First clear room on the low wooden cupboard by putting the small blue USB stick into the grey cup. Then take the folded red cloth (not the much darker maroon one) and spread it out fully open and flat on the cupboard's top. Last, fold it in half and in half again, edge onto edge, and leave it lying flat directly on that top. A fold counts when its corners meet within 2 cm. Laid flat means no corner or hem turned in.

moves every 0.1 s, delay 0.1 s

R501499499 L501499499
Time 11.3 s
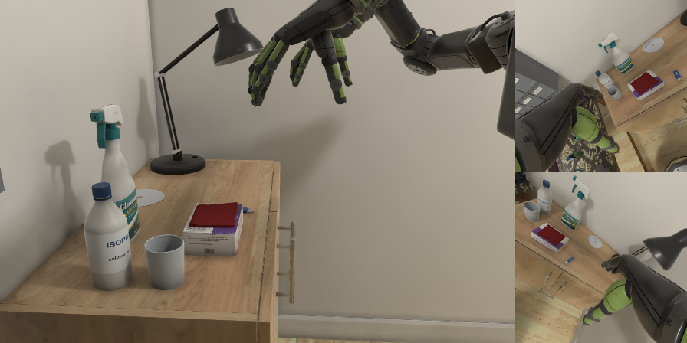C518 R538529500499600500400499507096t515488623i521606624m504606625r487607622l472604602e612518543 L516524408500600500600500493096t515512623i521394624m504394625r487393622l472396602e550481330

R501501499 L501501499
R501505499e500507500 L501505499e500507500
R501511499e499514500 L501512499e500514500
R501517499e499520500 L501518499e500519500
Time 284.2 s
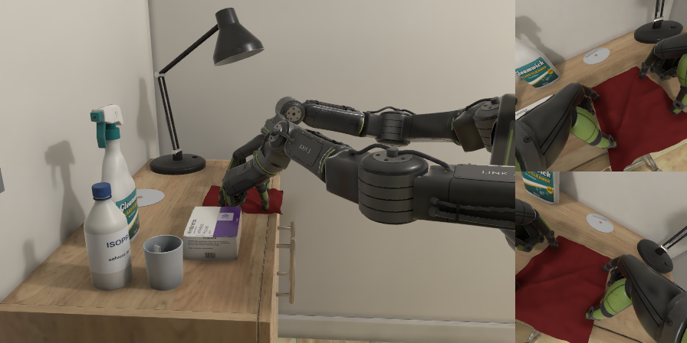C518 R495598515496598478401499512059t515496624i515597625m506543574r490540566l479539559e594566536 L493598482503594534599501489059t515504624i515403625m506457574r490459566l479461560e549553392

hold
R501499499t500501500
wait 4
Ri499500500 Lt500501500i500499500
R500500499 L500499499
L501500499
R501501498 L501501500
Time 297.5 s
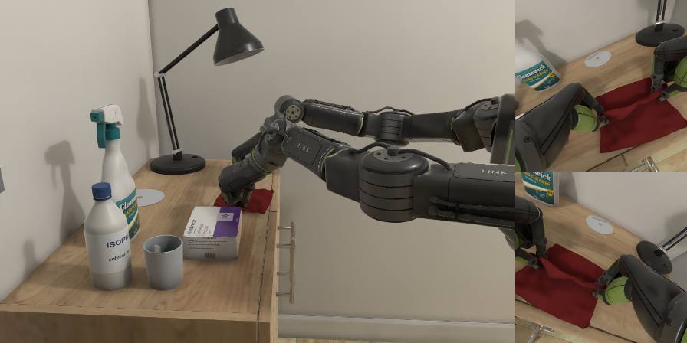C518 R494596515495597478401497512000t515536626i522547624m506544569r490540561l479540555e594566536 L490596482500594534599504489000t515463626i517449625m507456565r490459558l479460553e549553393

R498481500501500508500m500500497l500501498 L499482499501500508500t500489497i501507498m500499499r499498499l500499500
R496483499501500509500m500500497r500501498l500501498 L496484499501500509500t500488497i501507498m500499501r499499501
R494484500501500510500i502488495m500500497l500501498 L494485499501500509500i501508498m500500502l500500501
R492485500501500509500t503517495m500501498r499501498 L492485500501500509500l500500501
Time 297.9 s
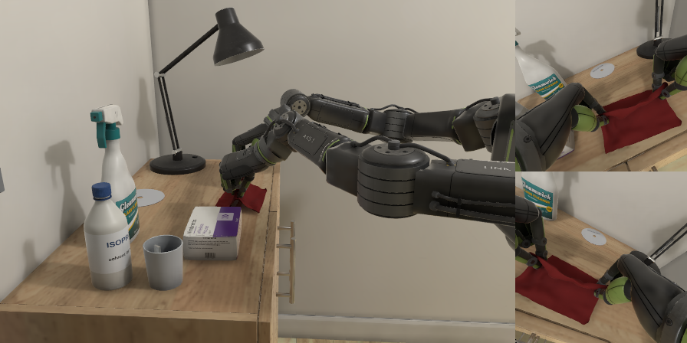C518 R492589516483596480402485512000t512537625i517549625m506544565r491541558l479541552e596565537 L489589482488593535598516490000t515462626i517448626m507456565r490458558l478459552e548550391

R490487500501500509500t504517495r499501499l500501499 L490487500502500509500r500500501
R488489499501500509500i503487495m500501499 L489489500502500509500m500500501l501500501
R488491499502500509500r500502499 L488490500501500508500
R488491500502500508500i501486494 L488491500501500508500
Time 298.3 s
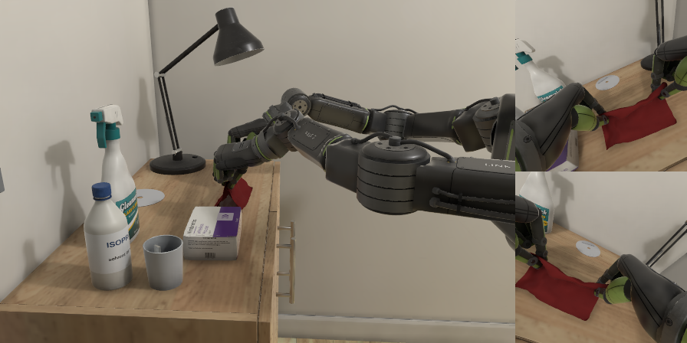C518 R486583516470593481405472512000t514538625i521549625m506545563r490542556l478542551e597565537 L483584482476590537595529490000t515462626i517449626m507456566r490458559l478459553e548549390

R489493500501500507500 L489493500501500507500
R490494499500500506500t504514495 L491495500501500506500
R494496499500500504500i495490496 L495497500501500504500
hold
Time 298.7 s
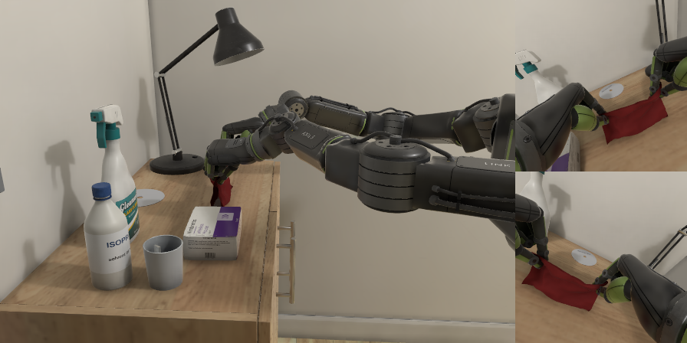C518 R481581516461590482408463511000t510543624i524546624m506545563r490543556l478542551e595567536 L478581483468587537592538490000t515462626i517449626m507456567r490458559l479459554e548549392

hold
Ri502488495
hold
hold
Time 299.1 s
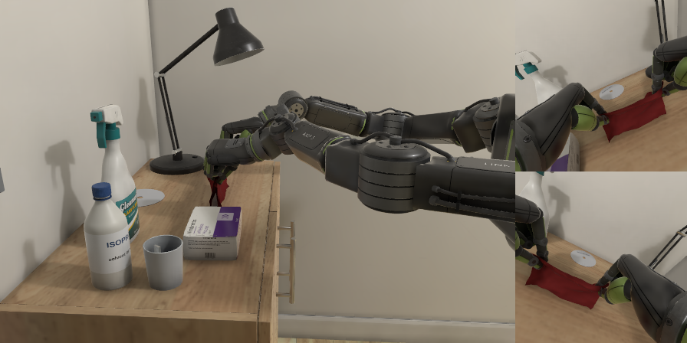C518 R481581516460590482408462511000t505542623i517547624m506545563r490543556l478542551e595567536 L478581483467587538592539490000t515462626i517449626m507456567r490458559l479459554e549549392

hold
hold
hold
hold
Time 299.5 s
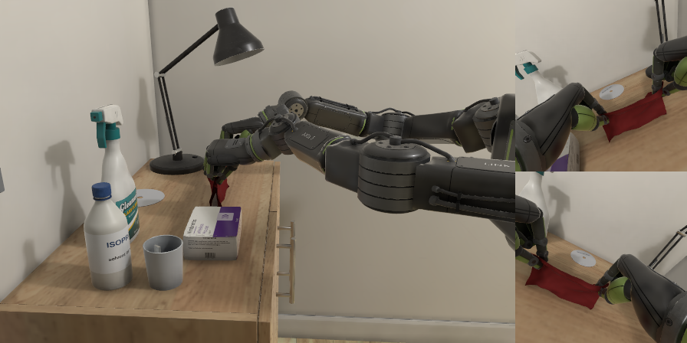C518 R481581516460590482408462511000t505542623i518546624m506545563r490543556l478542551e595567536 L478581483467587538592539490000t515462626i517449626m507456567r490458559l479459554e549549392

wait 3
R498496499501500503500 L498496498500500503500
R495494500501500506500 L494494498500500506500e501496503
R491496500501500508500 L489496499501500508500
R488500500501500509500 L487500500501500510500
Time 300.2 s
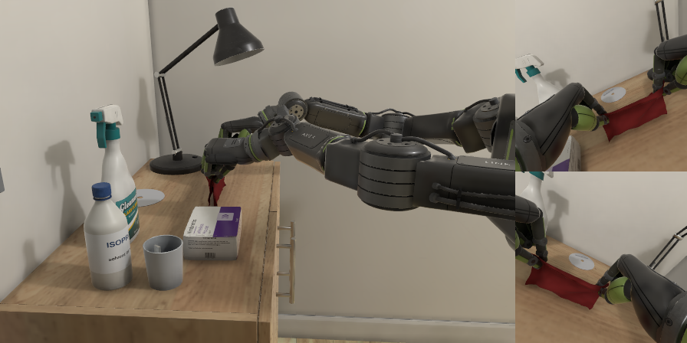C518 R479580517455588483411457511000t505542623i518546624m506545563r490543556l478542551e595567536 L475580483462585538589544490000t515462626i517449626m507456567r490458559l479459554e549549392

R494505499501500508500 L494506499501500509500
R503508499501500507500 L504508498501500506500
R513508498 L513508497501500504500e497515491
R519507497501500502500 L518507497
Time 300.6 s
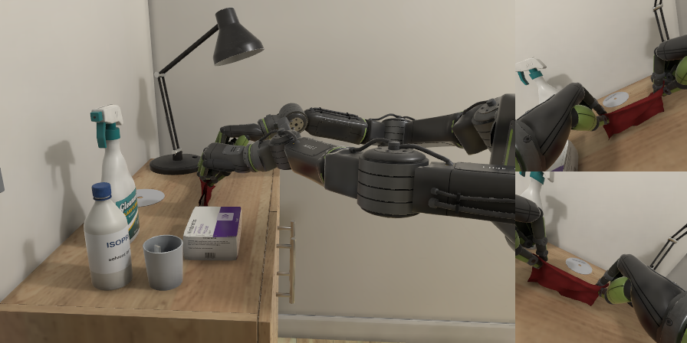C518 R477583517446583484416447510000t505542623i518546624m506545563r490543556l478542551e596570536 L474583483453579539584554491000t515462626i517449626m507456567r490458559l479459554e549551392

R519506497500500502500 L519507497
R518506498 L518506497500500501500
R517505498500500501500 L517506498500500502500e499510496
R517506497501500502500 L516506498500500502500e500514496
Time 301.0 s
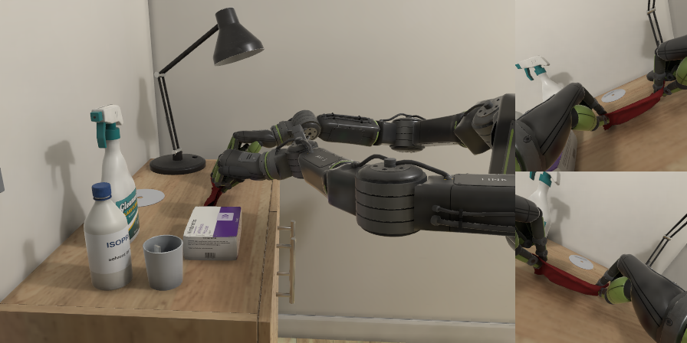C518 R485586516444581484417445510000t505542623i518546624m506545563r490543556l478542551e605571539 L481586482451578539582556491000t515462626i517449626m507456567r490458559l479459554e547556387

R517506498 L517506497501500502500e500514496
R517507498500500501500 L517506497501500502500
R517507498500500502500 L517507497500500502500
R518509498500500502500 L517509498500500502500
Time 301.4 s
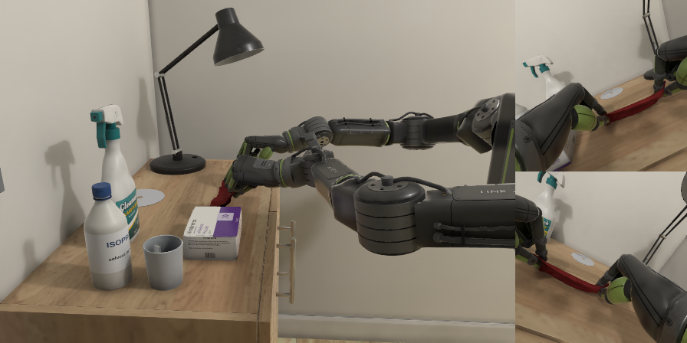C518 R492589516442580485419443510000t505542623i518546624m506545563r490543556l478542551e612570541 L488589481449576539581559491000t515462626i517449626m507456567r490458559l479459554e547561385

R517508497500499502500 L517508498500500502500e502513499
R515507497501499502500 L516507498500500502500e503516498
R512506498501500502500 L512506498e504516499
R510504498 L509504498501500501500e503510500
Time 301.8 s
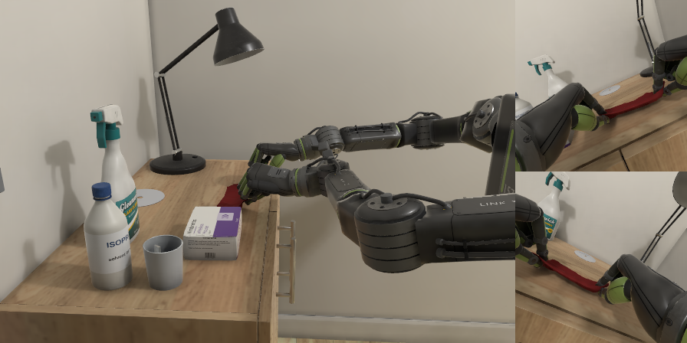C518 R499593515439578485421440509000t505542623i518546624m506545563r490543556l478542551e619570542 L495593481447575539579561491000t515462626i517449626m507456567r490458559l479459554e547567383

R506502498 Le501502501
L502500499500500501500
hold
hold
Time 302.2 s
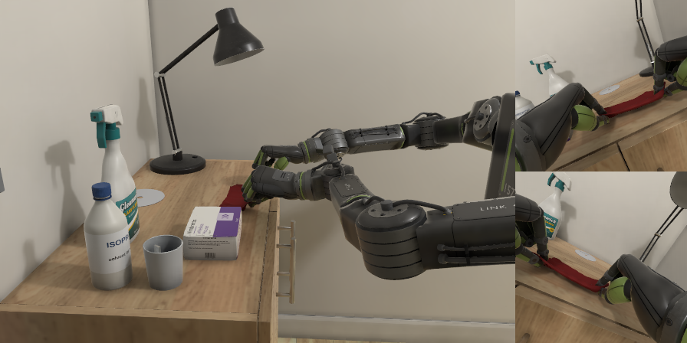C518 R501594515439578485421439509000t505542623i518546624m506545563r490543556l478542551e622570542 L497594481446574540578562492000t515462626i517449626m507456567r490458559l479459554e548569383

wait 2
R502498500t510510498i501492497m500500501r500500501 L502497498t501490497i501506498m500500501r500501501l501500501
Rt510501500i499503500m500499505r500499502l501499503 L502495498t500497498i500499500m500500504r500500502l500500502
R502498500t510490501i498514501m500499509r500499505l501497505 L502496498t500506498i499490500m500500506r500499504l500500503
R502498500t510487501i498519502m500501507r500498505l500498504 Lt500508499i498488500m500500506r500499504l500502505
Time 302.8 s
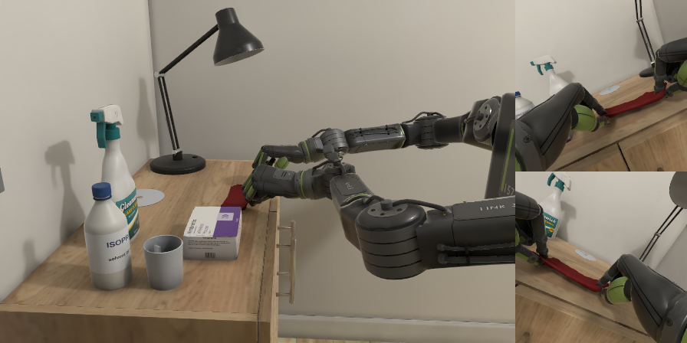C518 R501594515439578485421439510000t505541623i517547624m506544566r490542558l479541553e622569542 L497593481446574540578562492000t515463626i517449625m507456569r490458561l479459555e548569383

R506496503t509487500i497522501m500500506 L503498497t500508499i498487499r500500502l501502503
R509493506t502493500i499510500m500499504r500500502l500500502 L505496496i499493500r500501501l500501503
R512491507500499499500t500498500i500502499r500500502 L507495495r500501501l500500501
R513489507501497498500i500498500r500500502 L509494494
